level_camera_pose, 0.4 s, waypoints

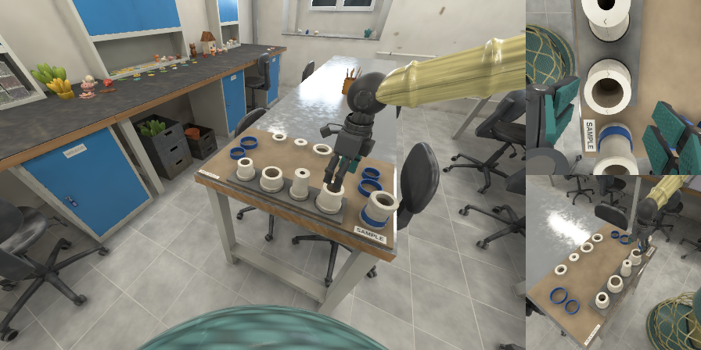R 230 376 422, 1 100 0, 69 0 72, 82. Base. Camera 1400, 0 67 74, 100 0 0
R558594355501600500569500572082 B500500500

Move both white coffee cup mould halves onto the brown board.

R556600355500600500548500588082
